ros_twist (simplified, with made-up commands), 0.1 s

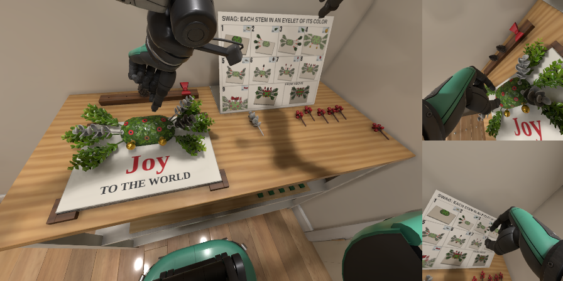R 520 -327 1122, 47 -16 -87, 81 -31 50, 10, tips 15 29 124, 15 65 125, 6 44 74, -10 40 66, -21 39 59. L 506 32 939, -9 40 -91, -98 -19 1, 11, tips 15 -29 124, 15 -65 125, 7 -44 74, -10 -40 66, -21 -39 59. Base. Head -14 36. Camera 205 -21 1155, 59 -20 -79, -23 -97 7

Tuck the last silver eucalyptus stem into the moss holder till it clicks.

right_twist: {linear: {x: 0.000, y: 0.000, z: 0.000}, angular: {x: 0.00, y: 0.00, z: 0.00}}
right_gripper: {position: 0.011}
right_thumb: {thumb_x: 0.000, thumb_y: 0.000, thumb_z: 0.000}
right_index: {index_x: 0.000, index_y: 0.000, index_z: 0.000}
right_middle: {middle_x: 0.000, middle_y: 0.000, middle_z: 0.000}
right_ring: {ring_x: 0.000, ring_y: 0.000, ring_z: 0.000}
right_little: {little_x: 0.000, little_y: 0.000, little_z: 0.000}
left_twist: {linear: {x: -0.009, y: -0.120, z: 0.029}, angular: {x: -0.20, y: 0.00, z: -0.70}}
left_gripper: {position: 0.011}
left_thumb: {thumb_x: 0.000, thumb_y: 0.000, thumb_z: 0.000}
left_index: {index_x: 0.000, index_y: 0.000, index_z: 0.000}
left_middle: {middle_x: 0.000, middle_y: 0.000, middle_z: 0.000}
left_ring: {ring_x: 0.000, ring_y: 0.000, ring_z: 0.000}
left_little: {little_x: 0.000, little_y: 0.000, little_z: 0.000}
cmd_vel: {linear: {x: 0.000, y: 0.000}, angular: {z: 0.00}}
head: {pan: 0.00, tilt: 0.00}
